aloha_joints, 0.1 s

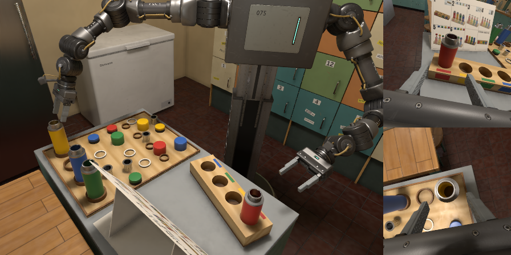R joints 95 94 -124 70 -38 1 -69, 333 -839 959, 32 -27 -91, -65 -76 0, 74. L joints 25 34 -51 99 -22 -10 41, 543 71 931, 52 -77 -37, -83 -56 0, 74. Torso joints 854. Base. Camera 1185 -211 1550, -82 -7 -57, -11 99 3
[0.442, 0.596, -0.890, 1.729, -0.376, -0.177, 0.709, 0.67, 1.651, 1.641, -2.169, 1.221, -0.671, 0.014, -1.196, 0.67, 0.854, 0.000, 0.000, 0.000]

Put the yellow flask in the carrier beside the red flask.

[0.443, 0.595, -0.890, 1.728, -0.376, -0.177, 0.709, 0.67, 1.627, 1.613, -2.205, 1.191, -0.621, 0.041, -1.170, 0.67, 0.854, 0.000, 0.000, -0.001]
